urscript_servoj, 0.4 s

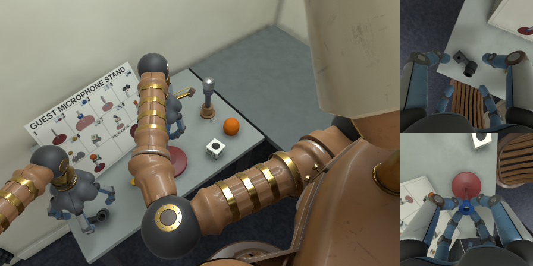R joints -73 87 89 118 92 93 20, 576 -83 192, -1 0 -100, -43 90 0, 33, tips 0 -25 179, 26 0 178, 0 27 178, -27 0 179. L joints 53 96 -107 117 -92 72 36, 598 244 107, 0 0 -100, 89 -45 0, 107, tips 0 63 178, 63 0 178, 0 -63 178, -63 0 178. Torso joints 305. Camera 103 276 973, 39 -45 -80, -75 -66 0
servoj([-1.2765, 1.5193, 1.5512, 2.0564, 1.6081, 1.6148, 0.3481]) # right
rq_move(213) # right
set_thumb([0.000, -0.025, 0.179]) # right
set_index([0.026, 0.000, 0.178]) # right
set_middle([0.000, 0.027, 0.178]) # right
set_ring([-0.027, 0.000, 0.179]) # right
servoj([0.9292, 1.6753, -1.8602, 2.0405, -1.6106, 1.2621, 0.6314]) # left
rq_move(116) # left
set_thumb([0.000, 0.063, 0.178]) # left
set_index([0.063, 0.000, 0.178]) # left
set_middle([0.000, -0.063, 0.178]) # left
set_ring([-0.063, 0.000, 0.178]) # left
set_torso([0.305])

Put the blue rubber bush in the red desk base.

servoj([-1.2789, 1.4891, 1.6005, 2.0546, 1.6594, 1.5838, 0.3503]) # right
rq_move(232) # right
set_thumb([0.000, -0.013, 0.173]) # right
set_index([0.011, 0.001, 0.171]) # right
set_middle([0.000, 0.011, 0.170]) # right
set_ring([-0.009, -0.001, 0.170]) # right
rq_move(115) # left
set_thumb([0.000, 0.064, 0.178]) # left
set_index([0.063, 0.000, 0.179]) # left
set_middle([0.000, -0.063, 0.179]) # left
set_ring([-0.063, 0.000, 0.179]) # left
